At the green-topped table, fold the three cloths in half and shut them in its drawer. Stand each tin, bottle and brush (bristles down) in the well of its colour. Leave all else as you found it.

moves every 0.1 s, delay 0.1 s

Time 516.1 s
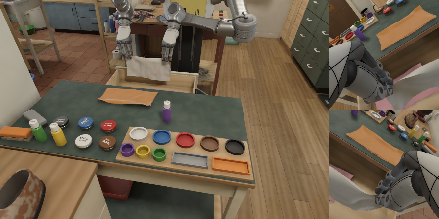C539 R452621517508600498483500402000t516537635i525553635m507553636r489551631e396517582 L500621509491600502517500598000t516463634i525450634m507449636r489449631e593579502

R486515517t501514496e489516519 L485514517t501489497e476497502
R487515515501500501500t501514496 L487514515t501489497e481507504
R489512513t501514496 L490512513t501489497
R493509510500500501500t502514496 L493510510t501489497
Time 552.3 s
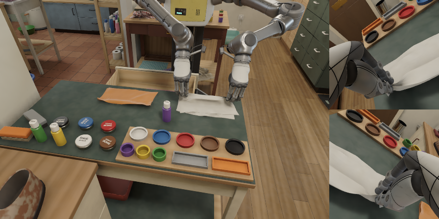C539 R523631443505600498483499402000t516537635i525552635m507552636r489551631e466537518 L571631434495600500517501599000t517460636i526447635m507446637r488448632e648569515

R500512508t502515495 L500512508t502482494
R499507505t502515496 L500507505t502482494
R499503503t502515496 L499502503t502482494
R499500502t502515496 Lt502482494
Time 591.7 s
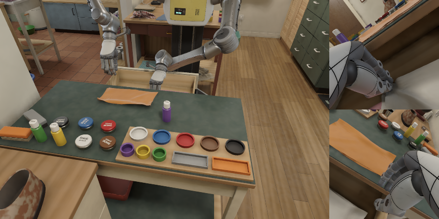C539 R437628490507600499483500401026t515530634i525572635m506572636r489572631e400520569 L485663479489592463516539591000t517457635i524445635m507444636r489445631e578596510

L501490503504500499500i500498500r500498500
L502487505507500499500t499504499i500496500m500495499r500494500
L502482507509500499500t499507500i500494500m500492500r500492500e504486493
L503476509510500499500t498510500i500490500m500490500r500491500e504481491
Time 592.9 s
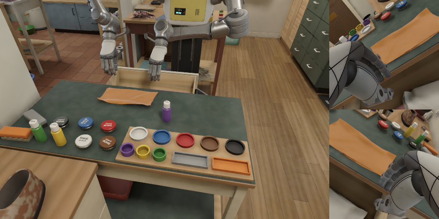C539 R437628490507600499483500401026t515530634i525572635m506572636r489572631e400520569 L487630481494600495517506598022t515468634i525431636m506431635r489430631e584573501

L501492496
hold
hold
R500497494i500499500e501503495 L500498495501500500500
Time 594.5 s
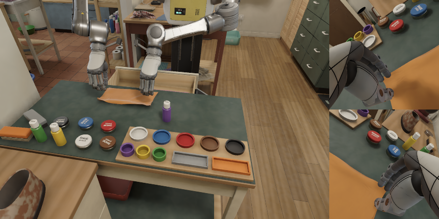C539 R433627451506600504483504402023t515531634i525570635m506571636r489571631e410532549 L481627442496600505518496598022t515468634i525431636m506431635r489430631e571566502

R498511480 L498510481
R500511490 L499511490
R500512496 L500512496
R500513499 L501513499
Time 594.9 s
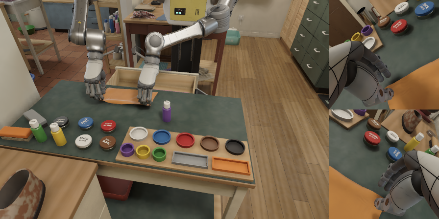C539 R432632443506600503483504402023t515531634i525570635m506571636r489571631e414541543 L479632434496600505518496598022t515468634i525431636m506431635r489430631e563569505

R500512500 L502513500
R502510501 L501510501
R502507501 L501506501
L502503501
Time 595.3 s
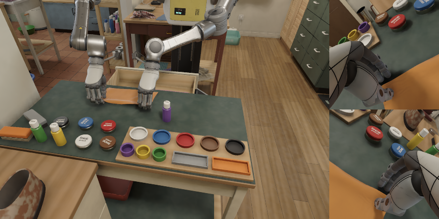C539 R431638442506600503483504402023t515531634i525570635m506571636r489571631e415545541 L479637434496600504518497598022t515468634i525431636m506431635r489430631e561573507

hold
hold
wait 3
L502498503
R501498502
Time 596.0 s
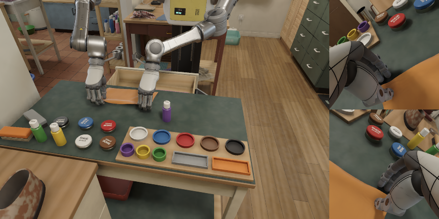C539 R431638442506600502483503402023t515531634i525570635m506571636r489571631e415546541 L479638433496600504517497598022t515468634i525431636m506431635r489430631e561573507

hold
R501498501
hold
Rt500502500i500499500m500498500r500498500 Lt500499501i500501500m500501501r500501500
R502499502t500504499m500498499 L502499502t500497499i499503499m501500500r500504500
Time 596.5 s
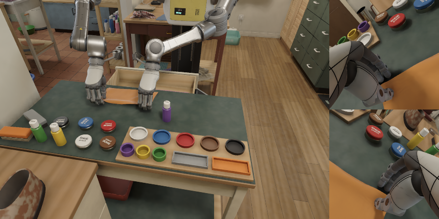C539 R431638442506600502483503402023t515531634i525570635m506571636r489571631e415546541 L479638434496600504517497598022t515468634i525431636m506431635r489430631e561573507

Rt501508498i500496499m500497499r500494500 L502500503t501492498i499505498m500502499r500506500
R501499503t500502500i500498500m500497500r500498500 Lt500498500i500502500m500503500r500502500
R501498503i500499500m500500501r500497500 L502499503t500499500m500501500r500503500
R502498503t500503500i500498500m500499500r500497500 L502498503t499504501i500498501r500501500
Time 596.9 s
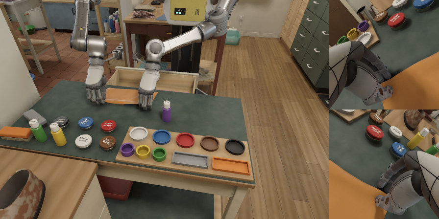C539 R431638442506600502483503402014t516537633i525567635m506568635r489566631e415546541 L480638434495600504517497598014t516463633i524434634m507432635r489435631e561574507

R502498503t500500501i500498500m500498500 L502498504t500499501i500502500m500502500r500502500
R502499503t500503501i500496501m500495500r500497500 Lt500498501i500505500m500504500r500502500
R502499503t500503500i500496500m500495500r500497500 L501499503t501496500m500504500r500503500
R502498503t501504500i500495500m500495500 L501499503t501495500i500505500m500505500
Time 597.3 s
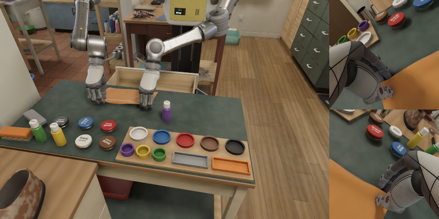C539 R431638443506600502483503402013t516537635i525565635m506565635r489563631e414545542 L480638435495600504517497598013t516464635i525435635m507435635r489437631e562573506

R502498503t500505499i500497499m500499499r500495500 L501499504t500497499i500501499m499500500r500504500
Rt501508498i500496499m500498499 L502498503t501493498i499503499m500501500r500504500
Rt501511496i499494498m500497499r500496500 Lt501489496i499505498m500502499r500504500
Rt501508497i499495498 Lt501490497i499506499m500503499
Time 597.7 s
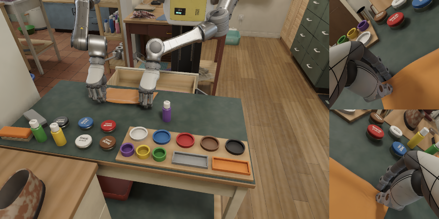C539 R432638444506600502483503402004t517541634i525561635m506561635r489559632e414545542 L480638436496600504517497598005t517460634i525439635m506438635r489440631e563574506

Rt500507497 Lt500492498
R501499502t500508497 Lt500492498
Rt500508497 L501499502t500492497m500502499
Rt500508497 Lt500491497m500503499r500501500
R501498502t500508497 Lt500492497
R501496502t500508498 L502497502t500492497
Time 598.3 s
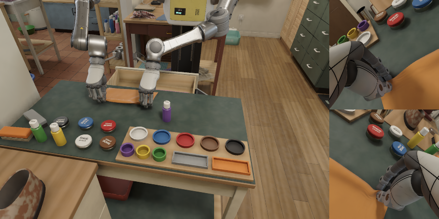C539 R432638444506600502483503402000t518544633i525561635m506560635r489557631e414545542 L480638436496600504517497598000t517456633i524441635m506439635r489443631e563574506

R502494502t500508498 L502494502t500492497
R502492502t500508498 L502491502t500491497e498493499
R502489503t500508497i499494498r500499500e502495499 L502489503t500491497
R502486504t500508497 L502486504t500491497
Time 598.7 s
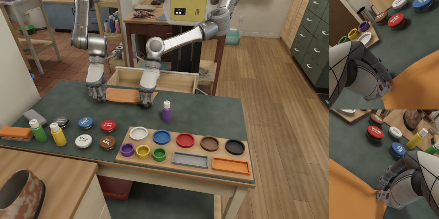C539 R432637444506600502483503402000t518545633i525561635m506560635r489557631e414543542 L480637436495600504517497598000t517456633i524441635m506439635r489444631e564572505

R502484505t500508497 L502484505t500492497
R502485506t500508497 L502485506t500492497i499506498
R502487506t500508497 L502487506t500492497
R501491504t500508497 L502492503t500491497
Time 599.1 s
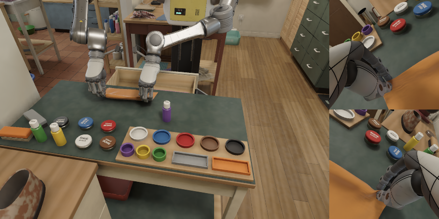C539 R432631446506600502483503402000t518545633i525561635m506560635r489556631e413538544 L480631437495600504517497598000t517456633i524441635m506439635r489444631e566568504

Rt500508497 L501496502t500491497
Rt500508497 Lt500491497
Rt500508497 Lt500491497
Rt500508497 L502499501t500491497
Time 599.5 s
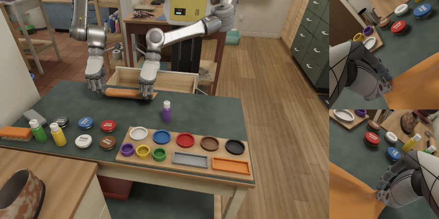C539 R432629446506600502483503402000t518545633i525561635m506560635r489556631e413537545 L480629438495600504517497598000t517456633i524441635m506439635r489444631e567567504

Rt500508497 Lt500491497
Rt500508497 Lt500491497
Rt500508497 Lt500491497
Rt500508497 Lt500491497
R501497502t500508497 L501497502t500491497
R502493504t500508497 L502493504t500491497
R502487507t500508497 L503487507500500501500t500491497
R503480510499500500500t500508497 L503481510t500491497
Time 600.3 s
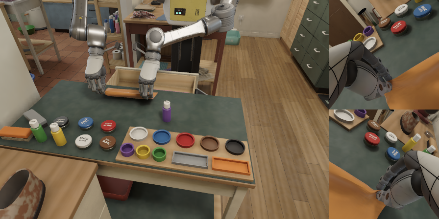C539 R432628447506600502483503401000t518545633i525561635m506560635r489556631e412536545 L480628438495600504517497598000t518456633i524441635m506439635r489444631e567567503

R503475513499500499500t500508497 L503476513499500501500t500491497
R504473516499500499500t500508497 L504473516499500501500t500492497r500501500
R504472518499500499500t500508497 L505472517499500501500t500492497m500503499e512485496
R506470519499500499500t500508497 L506471519500500501500t500491497e511485496
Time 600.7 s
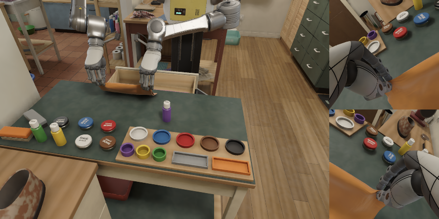C539 R433619451507600501483502401000t518545633i525561635m506560635r489556631e410529551 L481619443494600503517499598000t518456633i524441635m506439635r489444631e573563501

R507470520499500499500t500508497 L507471520500500502500t500491497e513485496
R508474522t500508497 L509474521t500491497
R510480523500500499500t500508497 L511480522500500501500t500491497
R513489524t500508497 L512489524500500500500t500492497
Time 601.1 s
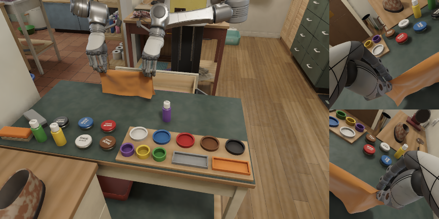C539 R435607460508600498483500401000t518545633i525561635m506560635r489556631e406520559 L483608451491600501517500599000t518456633i524441635m506440635r489445631e580556500

R515496525t500508497 L514496525t500492497
R517500526t500508497e502488506 L517500526t500492497
R520501527t500508497e503488505 L520501527t500492497
R523500528t500508497 L523501528t500492497
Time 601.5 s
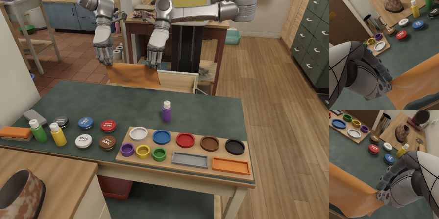C539 R440605470509600498483500401000t518545633i525561635m506560635r489556631e405514565 L489605461491600500517501599000t518456633i524441635m506440635r489445631e588556499

R524501529t500508497e501497502 L524501529t500492497e522500499
R524501529t500508497e502494502 L524502529t500492497
R523502528t500508497 L523503528t500492497
R523502527t500508497 L522504527t500492497
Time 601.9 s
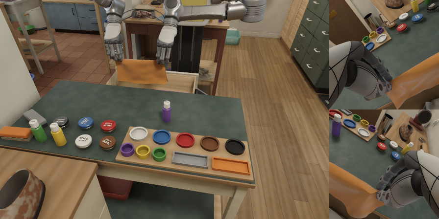C539 R450606481509600498483499401000t518545633i525561635m506560635r489556631e405511568 L498605473491600500517501599000t518456633i524441635m506440635r489445631e597556498

R523504527t500508497 L522505527t500492497
R523506527t500508497 L523507527t500492497
R523509527t500508497 L524509527t500492497
R523511526t500508497 L523511527t500492498e517508503
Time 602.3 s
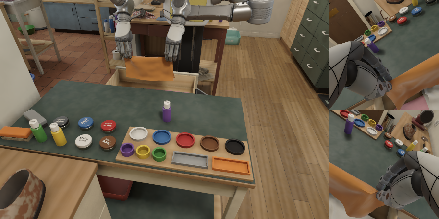C539 R459608493509600498483500401000t518545633i525561635m506560635r489556631e405510569 L507608484491600501517501599000t518455633i524441635m506440635r489445631e606558499

R523512526t500508497 L522514526t500492498e515508503
R522513525t500508497 L521515525t500492497e514510503
R520515525t500508497 L520516525t500492497e513512503
R517514523t500508497 L517514524t500492497m500503499
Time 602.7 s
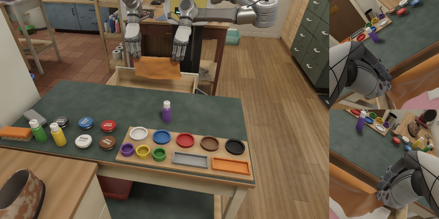C539 R468613503509600498483500401000t518545633i525561635m506560635r489556631e407511564 L516613495491600501517501599000t518455633i524441636m506440635r489445631e613562500

R515515523t500508497 L515515523t500492497
R513516522t500508497e507510483 L513517522t500492497
R512518521t500508497 L511519521t500492497
R510520520t500508497 L510521520t500492497
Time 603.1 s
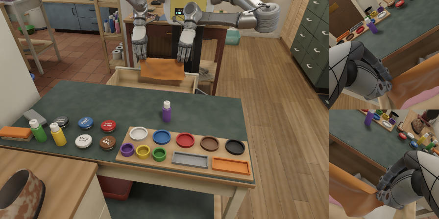C539 R474620513509600498483500401000t518545633i525561635m506560635r489556631e409515559 L522620504491600501517501599000t518455633i524441635m506440635r489445631e616568502

R509522518t500508497 L509522518t500492497
R508522516t500508497 L507521517t500492497
R506519514t500508497 L505519514t500492497e501514503
R504515511t500508497 L504515511t500492497
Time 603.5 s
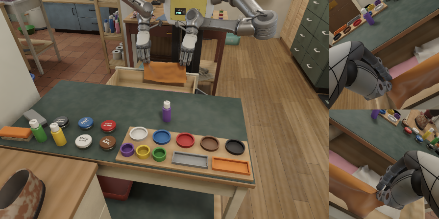C539 R478629520509600499483500401000t518545633i525561635m506560635r489556631e411524551 L526629512491600501517501599000t518455633i524441635m506440635r489445631e617577504

R502510508t500508497 L502510508t500492497
R502505505t500508497 L501505504t500492497
Rt500508497 Lt500492497
Rt500508497 Lt500492497
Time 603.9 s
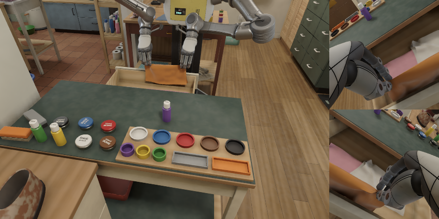C539 R479634523509600499483500401000t518545633i525561635m506560635r489556631e412529548 L527634515491600501517500599000t518455633i524441635m506440635r489445631e617580504

Rt500508497 L501499501t500492497
Rt500508497 Lt500492497
Rt500508497 Lt500492497
R499499500t500508497 L500500500t500492497
R499500500t500508497 Lt500492497
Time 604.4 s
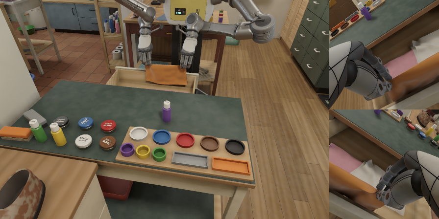C539 R479634523509600499483500401000t518545633i525561635m506560635r489556631e412529548 L527634515491600501517500599000t518455633i524441635m506440635r489445631e617580504

Rt500508497 Lt500492497
Rt500508497 Lt500492497
Rt500508497 Lt500492497
Rt500508497 Lt500492497
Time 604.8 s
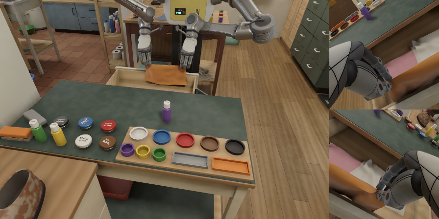C539 R478634523509600499483500401000t518545633i525561635m506560635r489556631e411529549 L527634515491600501517500599000t518455633i524441635m506440635r489445631e617580504

Rt500508497 Lt500492497
Rt500508497 Lt500492497
R500500499t500508497 L500500499t500492497
R500502497t500508497 L500502497t500492497
R499504493t500508497 L500504493t500492497
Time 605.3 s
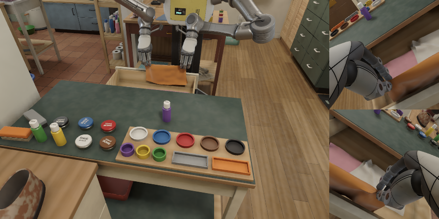C539 R478634523509600499483500401000t518545633i525561635m506560635r489556631e411529549 L527634515491600501517500599000t518455633i524441635m506440635r489445631e617580504

R499506490t500508497e505501495 L499507489t500492497
R499508487t500508497e505502494 L498509486t500492497
R498509485499500500500t500508497 L498510485t500492497
R497509484t500508497 L498510484499500501500t500492497
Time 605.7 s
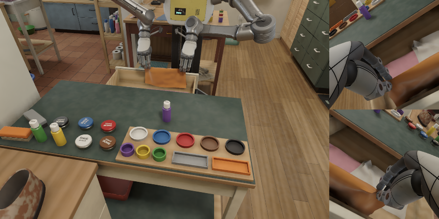C539 R478637518509600499483500401000t518545633i525561635m506560635r489556631e413530547 L526637510492600501517500599000t518455633i524441635m506440635r489445631e618581505

R497509483t500508497 L498509484498500501500t500492497
R498509483499500501500t500508497 L498510484t500492497e502499500
R498509484t500508497 L498510484498500500500t500492497
R498509484498501500500t500508497 L498509484497500501500t500492497
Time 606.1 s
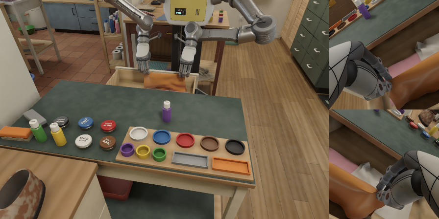C539 R477641511508600498483499401000t518545633i525561635m506560635r489556631e413532545 L525642503491600500517501599000t518455633i524441635m506440635r489445631e619581505

R498510484t500508497 L498509484497500501500t500492497
R498510484498501500500t500508497 L498509484496500501500t500492497
R498509484497501500500t500508497 L498510485496500501500t500492497
R498509485497501501500t500508497 L498510485495500501500t500492497
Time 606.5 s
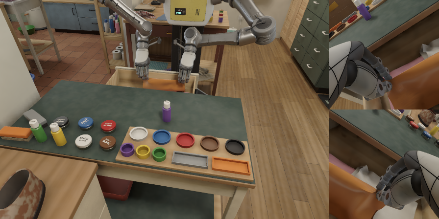C539 R476646504508600496482498402000t518545633i525561635m506560635r489556631e415536543 L524646495491599496517506598000t518455633i524441635m506440635r489445631e619583506

R498510486497501501500t500508497 L498510485494500500500t500492497
R498510485497501500500t500508497 L498510484494500500500t500492497e496504500
R498510485497501500500t500508497 L498511485494500500500t500492497e496504500
R498510485497501500500t500508497 L498511485494500501500t500492497
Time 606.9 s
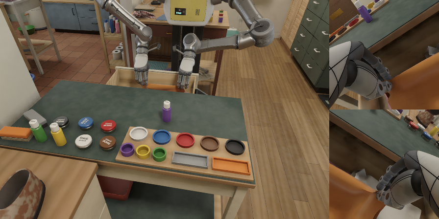C539 R474651497507599492481494402000t518545633i525561635m506560635r489556631e416541541 L522651488491599489517513598000t518455633i524441635m506440635r489445631e618586506

R498510486497501501500t500508497 L498511486495500501500t500492497
R498511487497501501500t500508497e506510493 L499511486495500501500t500492497
R498511487497501500500t500508497 L499511486495500501500t500492497
R498511487497501500500t500508497 L499511487495499501500t500492497
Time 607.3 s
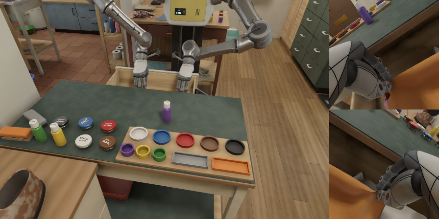C539 R473655490507599489479490403000t518545633i525561635m506560635r489556631e418545539 L521656481490598481517520596000t518455633i524441635m506440635r489445631e616589507

R498510489497501500500t500508497 L498511488495499501500t500492497
R499507491t500508497 L498509490496500501500t500492497
R499506494t500508497 L499506493497500501500t500492497
R500503496499500501500t500508497 L500503497t500492497
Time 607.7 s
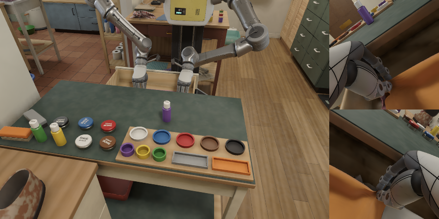C539 R472660485507599485478487403000t518545633i525561635m506560635r489556631e419550537 L520661476490596475516526595000t518455633i524441635m506440635r489445631e615592508

Rt500508497 L501501499t500492497
Rt500508497 Lt500492497
Rt500508497 Lt500492497
Rt500508497 Lt500492497
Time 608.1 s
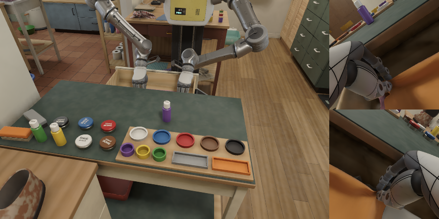C539 R472661484506599485478486403000t518545633i525561635m506560635r489556631e420551537 L520662474489596474516528595000t518455633i524441635m506440635r489445631e615593509

Rt500506498r500501500 Lt500493498
R501499502t500501499i500497499m500500499r500504500 L501500502t500498500i500502499m500500499r500496500
R501499503t499494501i500502500m500503500r500508500 L501499503t499505501i500497500m500497501r500492500e499498498
R501498504t498489501i500506500m500507500r500511500 L501498504t498511501i500492500m500493501r500489500
R501497503t499492502i500504501m500504501r500506500 L501497503t499507501i500496500m500497501r500494500
R501495503t499493501i500505501m500505501r500505500 L501496502t499506500i500495500m500496500r500495500
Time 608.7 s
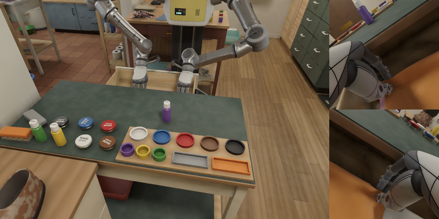C539 R473661485506599485478486403011t516538634i525564635m507565635r489565631e419551537 L520662475489596474516528595010t516462634i524436635m506435635r489436631e615593508

R501493503t500497500i500502500m500502500r500502500 L501493502t500501500i500499500m500499500r500498500
R501490502t499495500i500505500m500505500r500505500 L500490502t499504500i500495500m500495500r500495500
R501486503t499495500i500505500m500505500r500505500 L501486504t499506500i500494500m500494500r500494500
R501481506m500504500 L501481506e501489496
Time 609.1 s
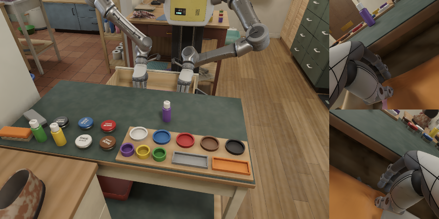C539 R473658485506599485478486403021t515532635i525569635m507569635r489570631e419549538 L521659476489596474516528595018t516466634i525432635m506432635r489431631e615592508

R502475509t500499500i500501500m500501500r500501500 L502475509t500501500i500499500m500499500r500499500e503485495
R502469513i500499500r500499500 L502469513t500499500e504485495
R503464518500500500500t500503500i500499500r500497500 L503464517t500497500i500503500m500503500r500503500e504484495
R504461522t501507498i500497499m500499499 L504461522t500495499i500501500m500501500e504483495
